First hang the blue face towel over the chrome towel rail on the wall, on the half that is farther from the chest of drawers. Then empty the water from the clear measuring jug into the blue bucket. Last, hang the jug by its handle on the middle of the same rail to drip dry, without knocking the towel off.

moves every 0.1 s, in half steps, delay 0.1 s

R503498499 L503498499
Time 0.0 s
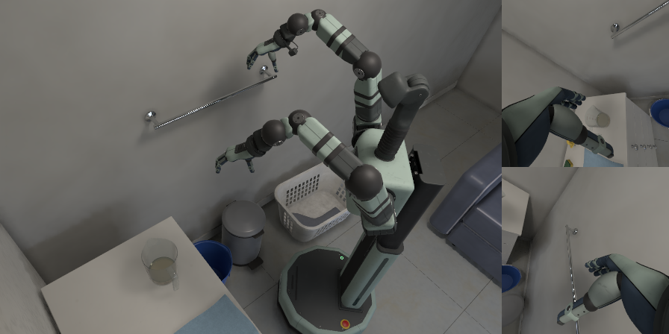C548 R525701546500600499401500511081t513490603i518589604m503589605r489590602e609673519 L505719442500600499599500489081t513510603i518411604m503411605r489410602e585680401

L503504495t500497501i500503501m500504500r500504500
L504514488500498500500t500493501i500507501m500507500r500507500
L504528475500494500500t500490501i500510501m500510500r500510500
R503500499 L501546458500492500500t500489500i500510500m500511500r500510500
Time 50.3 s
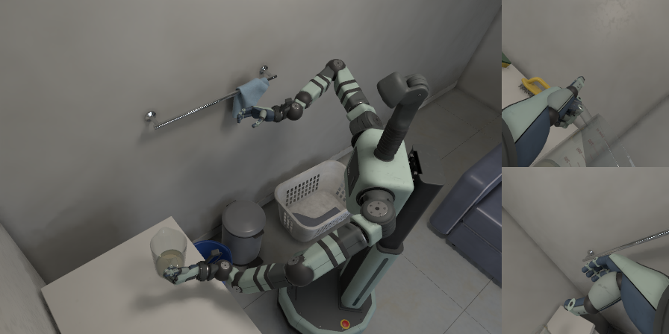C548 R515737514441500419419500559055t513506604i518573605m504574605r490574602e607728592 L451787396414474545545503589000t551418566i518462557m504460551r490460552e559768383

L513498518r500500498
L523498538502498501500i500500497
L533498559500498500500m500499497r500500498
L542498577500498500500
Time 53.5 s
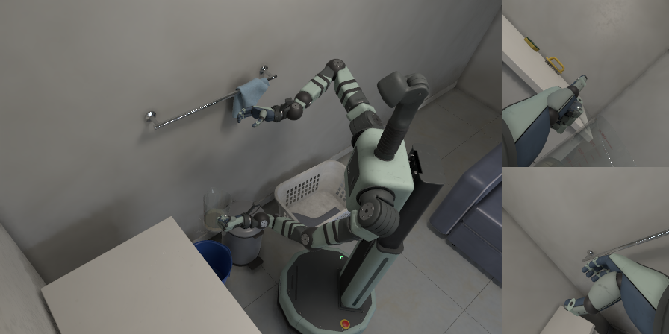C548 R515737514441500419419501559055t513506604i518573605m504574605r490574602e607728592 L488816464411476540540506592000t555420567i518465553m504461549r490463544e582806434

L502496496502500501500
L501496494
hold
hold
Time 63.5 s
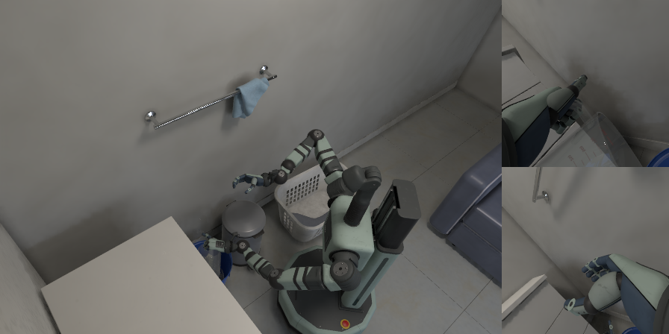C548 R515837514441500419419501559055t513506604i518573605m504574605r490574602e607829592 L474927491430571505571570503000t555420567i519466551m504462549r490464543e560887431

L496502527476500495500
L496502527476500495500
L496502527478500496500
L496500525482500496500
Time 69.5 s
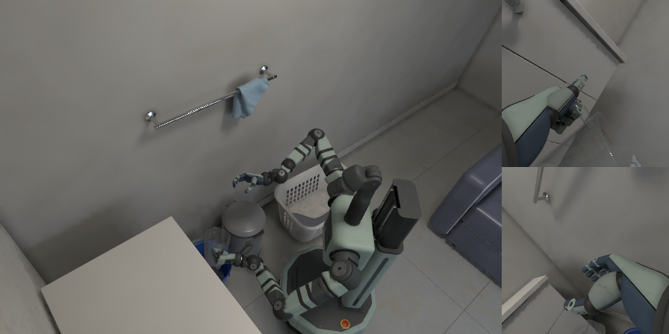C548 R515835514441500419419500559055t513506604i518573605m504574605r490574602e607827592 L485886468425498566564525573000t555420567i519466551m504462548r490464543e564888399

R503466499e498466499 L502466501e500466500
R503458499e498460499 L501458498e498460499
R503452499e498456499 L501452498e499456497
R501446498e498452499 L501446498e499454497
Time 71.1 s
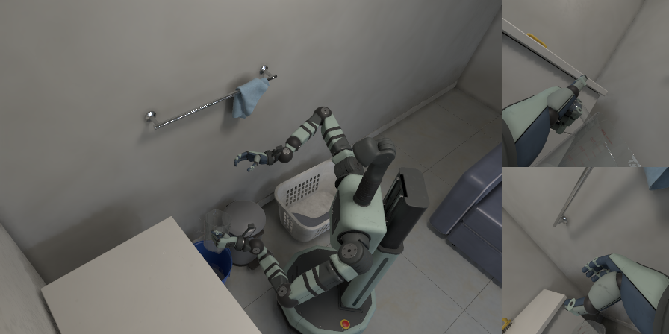C548 R515798514441500419419500559055t513506604i518573605m504574605r490574602e607792592 L485849468425498566564525573000t555420567i519466551m504462548r490464543e563853399

R503458499e496460498 L501458498e500460500
R504460497e498460499 L503460499e500460500
R504460497e496460498 L503460499e500460500
R501458498e496460498 L503458499e500460500
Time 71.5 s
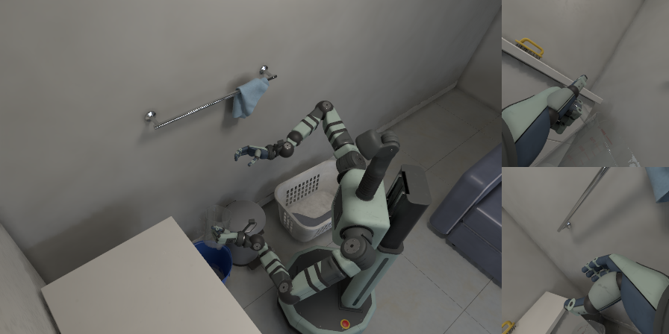C548 R515790514441500419419501559055t513506604i518573605m504574605r490574602e607783592 L485841468425498566564525573000t555420567i519466551m504462548r490464543e563844399

R501460498e496462498 L503458499e500460500
R503460499e496462498 L503460499e500462500
R504460497e498462499 L501460498e500462500
R504462497e496462498 L501462498e500462500
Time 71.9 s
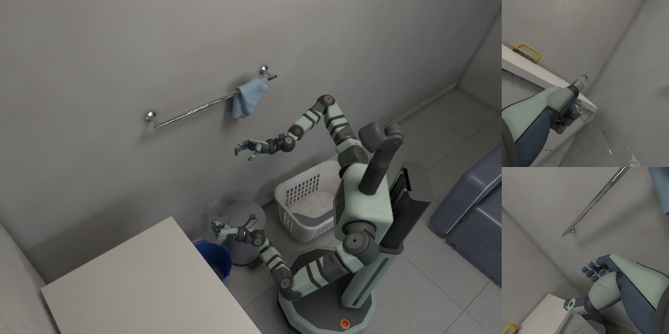C548 R515781514441500419419500559055t513506604i518573605m504574605r490574602e607775592 L485832468425498566564525573000t555420567i519466551m504462548r490464543e563835399

R503458499e496460498 L501458498e500460500
R503456499e498458499 L503456499e500458500
R503456499e496458498 L503456499e500458500
R502456496e496458498 L503456499e500458500
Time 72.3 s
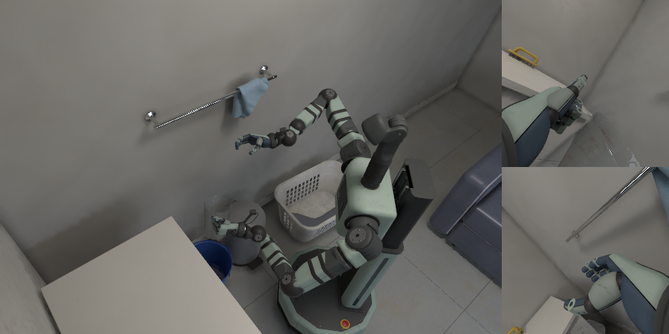C548 R515772514441500419419500559055t513506604i518573605m504574605r490574602e607766592 L485824468425498566564525573000t555420567i519466551m504462548r490464543e563827399

R502458496e496460498 L503458499e500460500
R503460499e496462498 L503460499e500462500
R503458499e498460499 L501458498e500460500
R503458499e496458498 L503458499e500458500
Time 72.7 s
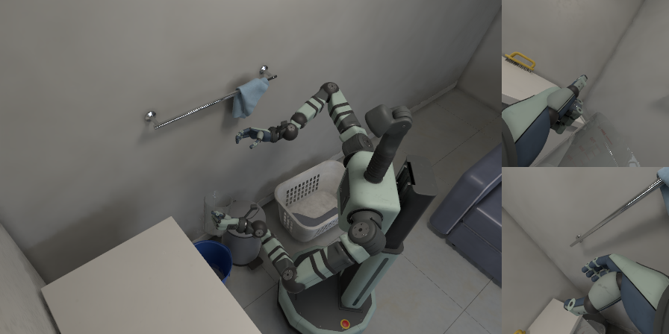C548 R515764514441500419419500559055t513506604i518573605m504574605r490574602e607757592 L485815468425498566564525573000t555420567i519466551m504462548r490464543e563818399

R504458497e496458498 L503458499e500458500
R504456497e496458498 L503456499e500458500
R501456498e496458498 L501456498e500458500
R501462498e496462498 L501460498e500460500
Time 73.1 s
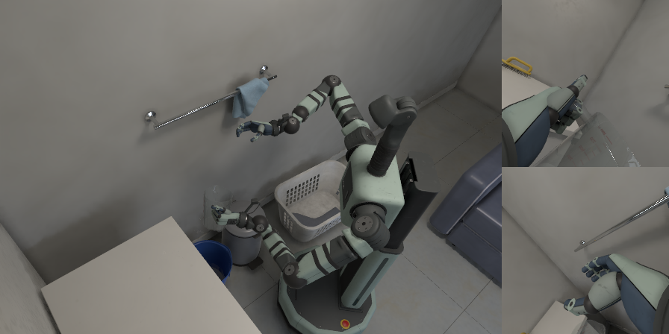C548 R515754514441500419419500559055t513506604i518573605m504574605r490574602e607748592 L485806468425498566564525573000t555420567i519466551m504462548r490464543e563809399

R504468497e496466500 L503466499e502464501
R504474497e496470500 L503472499e504468502
R503480499e496478500 L504480497e502476501
R503488499e496488498 L504488497e500488500
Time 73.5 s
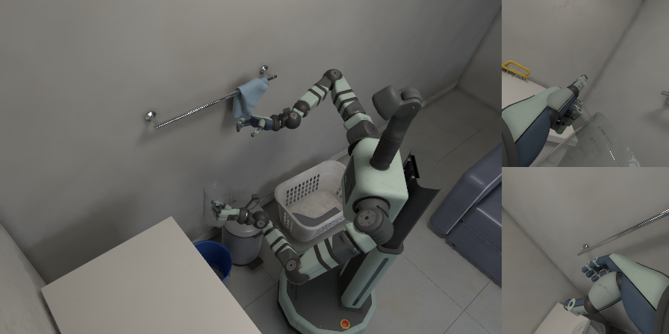C548 R515748514441500419419501559055t513506604i518573605m504574605r490574602e607741592 L485799468425498566564525573000t555420567i519466551m504462548r490464543e564801399

hold
L501496498
hold
hold
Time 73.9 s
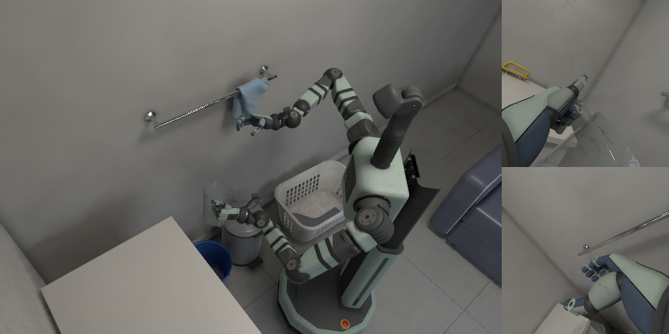C548 R515747514441500419419501559055t513506604i518573605m504574605r490574602e607739592 L485799468425498566564525573000t555420567i519466551m504462548r490464543e564800399

R504498497503498504500t500499500 L504492500500504500500
R504498497506496505500t500496500i500504500m499504500r500504500 L508486502500510500500
R504500497512492508500t500492500i500507500m499507500r500507500 L511478505501516498500
R504500496518488513500 L514470507501524498500
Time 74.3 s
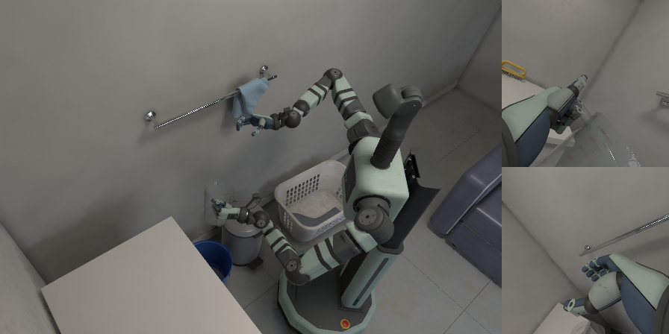C548 R515747514443501418418496557059t513504604i518575605m503576605r490576602e607740593 L486797468428498570567525570000t555420567i519466551m504462548r490464543e564799397

R504502496521484515500t500496500 L520464510500530500500
R505502494525482517500 L521458511502534501500
R505502494525482517500 L521456512500536500500
R505502494525482517500 L521458512500536500500m500499497
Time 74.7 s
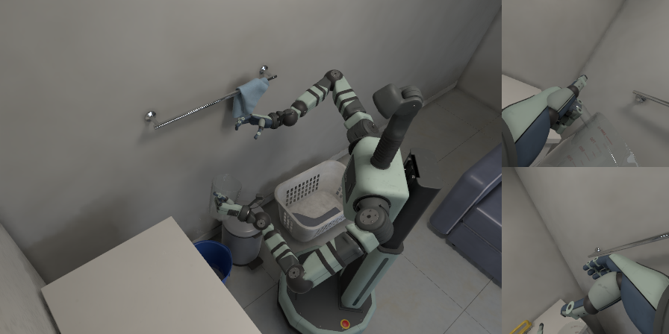C548 R516749513452510413414478545070t512498604i518580605m503580605r490580602e608742593 L490789472446497584581525553000t555420567i519466551m504462548r490464543e563791387

R505504494524482519500 L522458513500536500500
R505502494524482519500 L521458515500536500500
R503502495525482517500 L520456514500536500500e503462472
R504502493525482517500 L520456514500536500500
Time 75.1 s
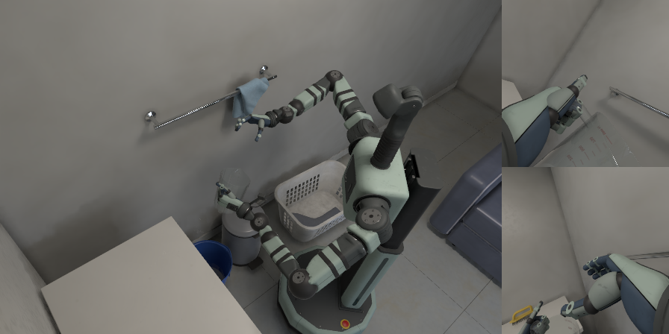C548 R516750512462520410413459528070t512498604i518580605m503580605r490580602e609743594 L495780475470497595592525530000t555420567i519466551m504462548r490464543e563781378

R505502494525482517500 L521458512500536500500
R505502494525482517500 L521458512498534499500
R506502492525482517500 L520460514498532499500
R506500492525482517500 L516464512500530500500
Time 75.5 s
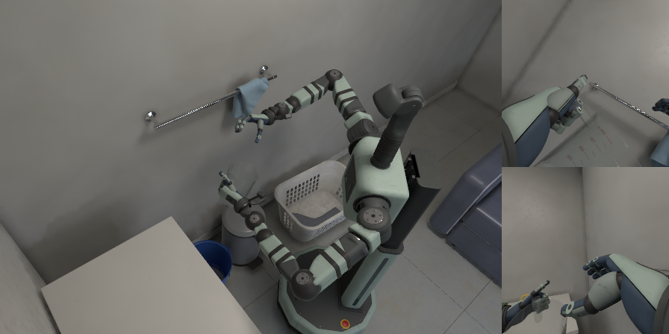C548 R517751510471534410417445506070t512498604i518580605m503580605r490580602e608742593 L500771479496498600597525505000t555420567i519466551m504462548r490464543e563773374

R505500494524482519500 L513470509500524500500
R505502494525482517500 L512476508500518500500
R506502492525482517500 L509482504500512500500
R506502492525482517500 L507490504500508500500
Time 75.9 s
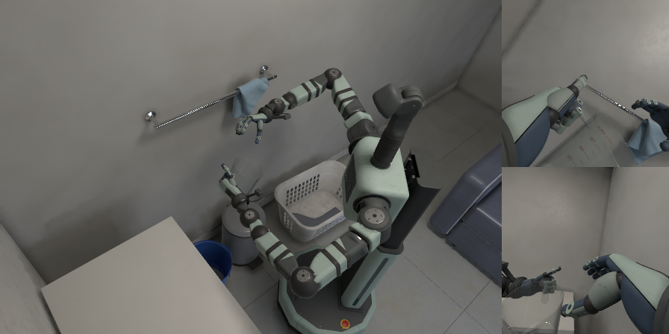C548 R518752509477547415426435484070t512498604i518580605m503580605r490580602e606739592 L502766481512497599596525489000t555420567i519466551m504462548r490464543e562768374

R506502492525482517500 L504494500
R506500492525482517500 L503496499
R506500492524484519500
R507502490524482519500
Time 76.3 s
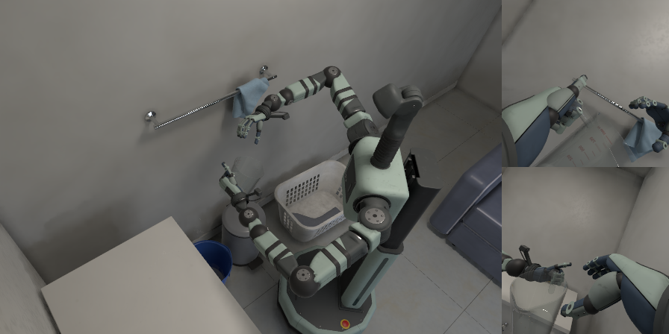C548 R519754508481560422438431462070t512498604i518580605m503580605r490580602e604736590 L503765482515497599596525486000t555420567i519466551m504462548r490464543e561768374

R506502492525482517500
R506502492525482517500
R507502490525482517500
R507502490525482517500
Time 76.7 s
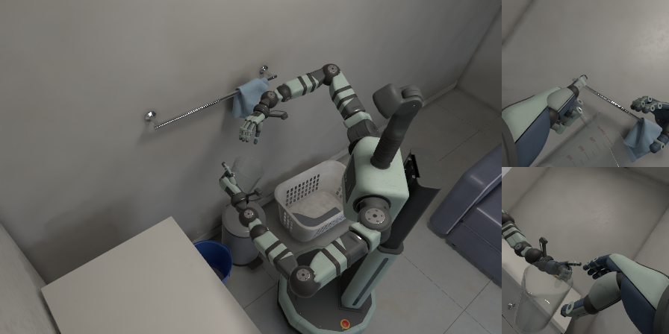C548 R520755507482571432454433442070t512498604i518580605m503580605r490580602e601731588 L503765482515497599596525486000t555420567i519466551m504462548r490464543e561768374

R507502490525482517500
R508502493525482517500
R509502491525482517500
R507502490525484517500e487478480
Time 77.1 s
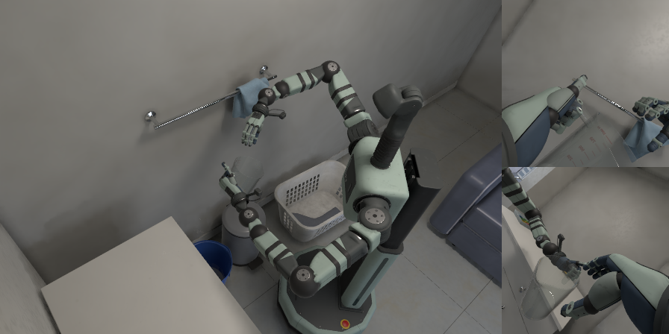C548 R521756505481581444472441425070t512498604i518580605m503580605r490580602e599725584 L503765481515497599596525486000t555420567i519466551m504462548r490464543e561768374

R507502490524484519500
R509502491526482520500
R509502491527482518500
R506502492525482517500
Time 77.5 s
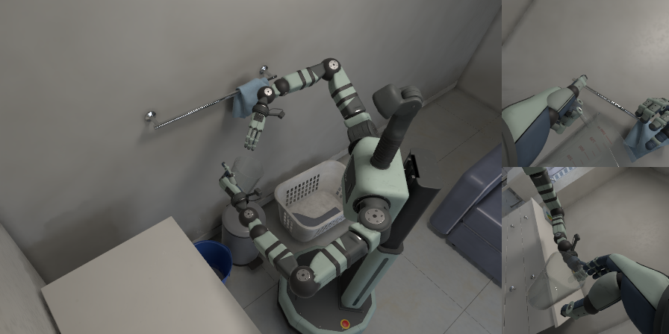C548 R522757504475587457490454412070t512498604i518580605m503580605r490580602e598720580 L503765482515497599596525486000t555420567i519466551m504462548r490464543e561768374

R506502492523482516500
R508504493521486515500
R508502493518488513500
R507500495513490509500
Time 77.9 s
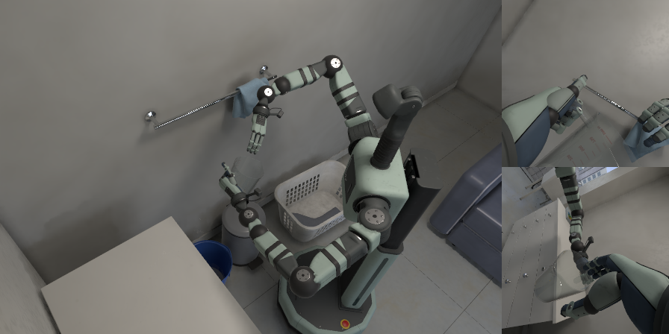C548 R522759503469590469505469405070t512498604i518580605m503580605r490580602e597713575 L503765481515497599596525486000t555420567i519466551m504462548r490464543e561768374

R504500497509494504500
R503500499505496503500
hold
hold
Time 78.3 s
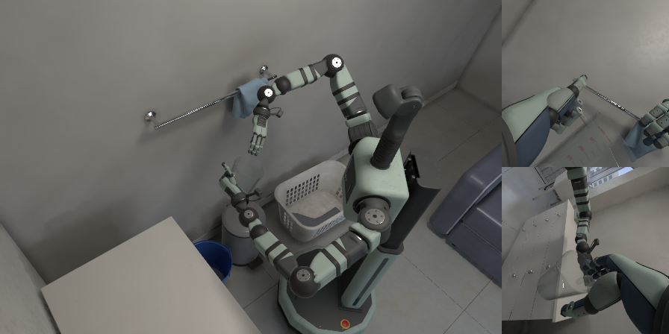C548 R523759502468591473511476404070t512498604i518580605m503580605r490580602e596710572 L503765481515497599596525486000t555420567i519466551m504462548r490464543e561768374

R499506488505498503500t500502500i499498500m500498500r500498500
R495516479513496504500t500505500i499495500m500495500r500495500
R488528474516494504500t500505500i500495500m500495500r500494500
R485538472516494504500t500505500i500495500m500495500r500495500
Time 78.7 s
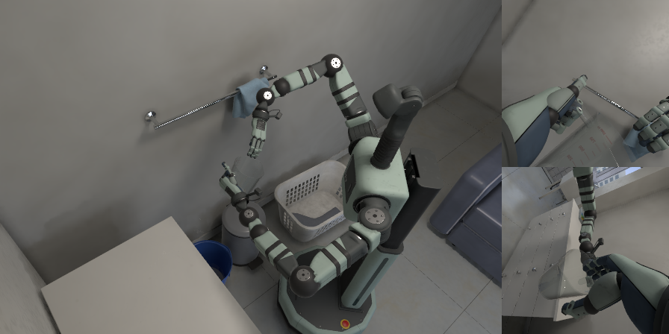C548 R522762500466592478513482403063t513501604i517577605m503577605r490577602e595708569 L503765482515498599596525486000t555420567i519466551m504462548r490464543e561768374

R482544478511496501500t500505500i500495500m500495500r500495500
R484546488t500505500i500495500m500495500r500495500
R486544493t500505500i500495500m500495500r500495500
R489536495t500505500i500495500m500495500r500495500
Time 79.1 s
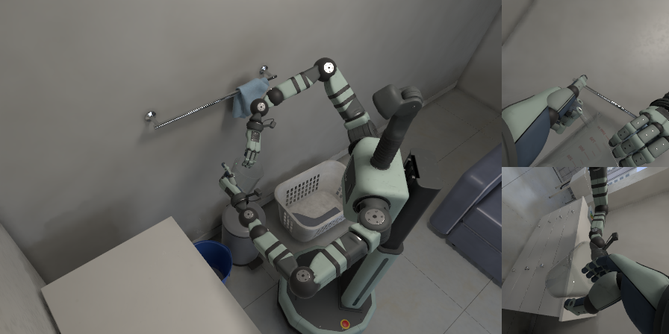C548 R517772496467593483516488402052t513507604i518571605m503571605r490571602e587709563 L503765481515497599596525486000t555420567i519466551m504462548r490464543e561768374

R494526495t500504500i500495500m500495500r500495500
R499516497t500504500i500495500m500495500r500495500
R501506498t500504500i500495500m500495500r500495500
Rt500504500i500495500m500495500r500495500
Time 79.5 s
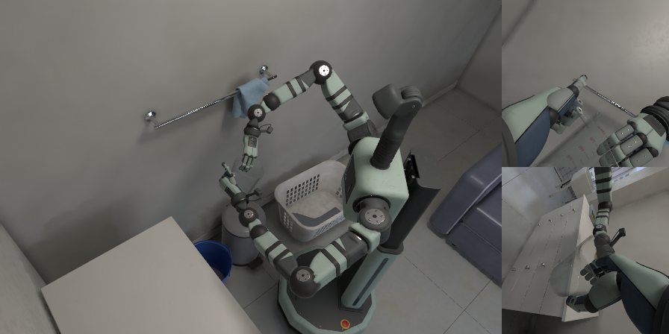C548 R515777495466593483516488402041t513512604i517565605m503565605r490565602e584711561 L503765481515497599596525486000t555420567i519466551m504462548r490464543e561768374

Rt500504500i500495500m500495500r500495500
Rt500504500i500495500m500495500r500495500
Rt500504500i500495500m500495500r500496500
Rt500504500i500495500m500495500r500496500
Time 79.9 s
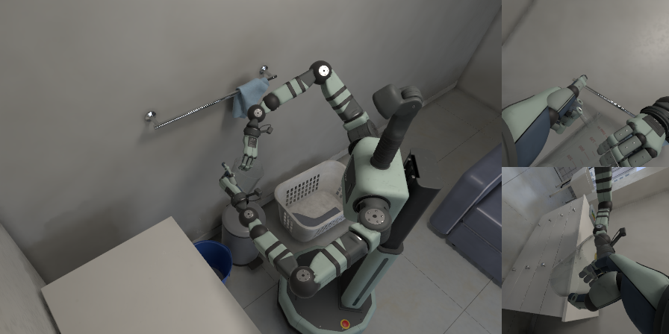C548 R515777495466593483516488402030t513516605i517558605m503559605r490559602e584711561 L503765481515497599596525486000t555420567i519466551m504462548r490464543e561768374

Rt500505500i500495500m500495500r500496500
Rt500505500i500495500m500495500r500496500
Rt500505500i500495500m500495500r500496500
Rt500505500i500495500m500495500r500496500
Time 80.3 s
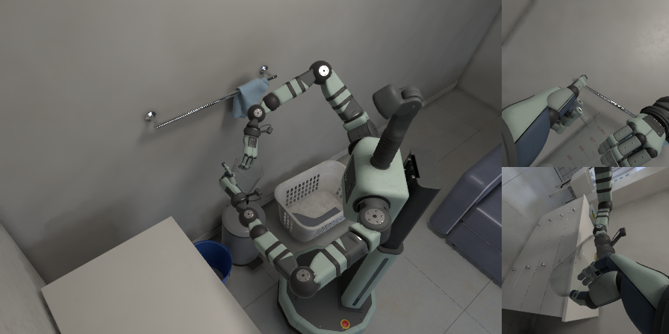C548 R515777495466593483516488402018t513522605i517552605m503553605r490554602e584711561 L503765481515497599596525486000t555420567i519466551m504462548r490464543e561768374

Rt500505500i500494500m500495500r500496500
Rt500505500i500494500m500495500r500495500
Rt500505500i500494500m500495500r500495500
Rt500505500i500499499m500495500r500495500
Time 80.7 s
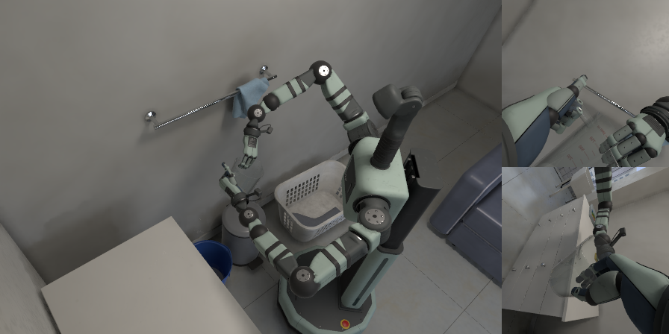C548 R515777495466593483516488402007t513528605i517547606m503547605r490549602e584711561 L503765481515497599596525486000t555420567i519466551m504462548r490464543e561768374

Rt500505500i500500499m500496500r500495500
Rt500505500m500499500r499500500
Rt501511496i500491498m501497498r500498499
Rt502521490i499485495m501493496r500495498
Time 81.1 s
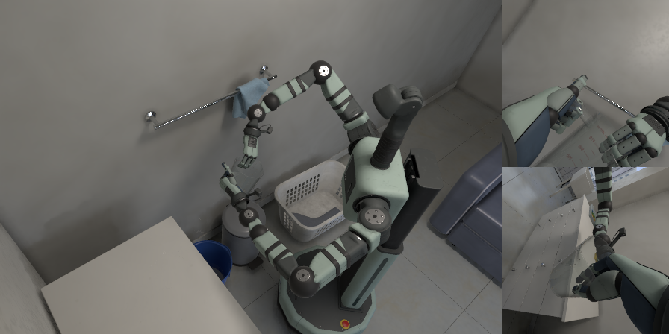C548 R515777495466593483516488402002t513531605i518546605m503545606r489547603e584711561 L503765481515497599596525487000t555420567i519466551m504462548r490464543e561768374

Rt504529484i498480491m501490494r501494497
Rt504528485r501494497 Li500498507m500501508r500502509
Rt504529485i498481491m500490495 L503498499i500488527m500493530r500495529
Lt499499500i500473534m500473542r499477542
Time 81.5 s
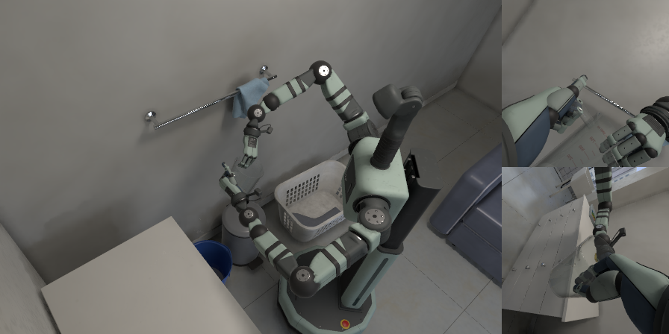C548 R515777495467593483516488402000t513532604i518543606m504543605r490545602e584711561 L503765481515497599596525487000t555420567i518466555m504463552r490466548e561768374

Rm501492496r500497499 Li501469527m499470534r499470534
Li501477512m498475516r500475517
Lm501489504r499488505
Li500495501m501494501r500494501
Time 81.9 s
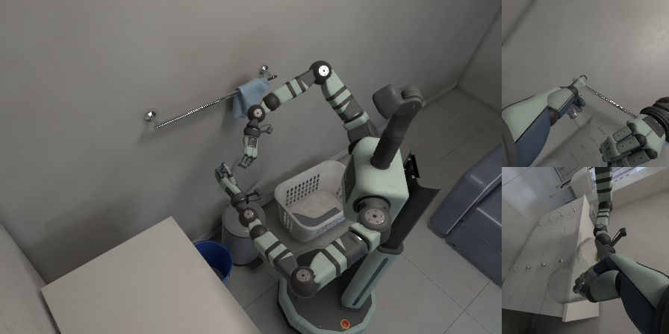C548 R515777495467593483516488402000t513532604i517543606m502542605r489545602e584711561 L503765481515497599596525486000t554420567i519435587m503434592r489438588e561768374

hold
Li500499500
hold
hold
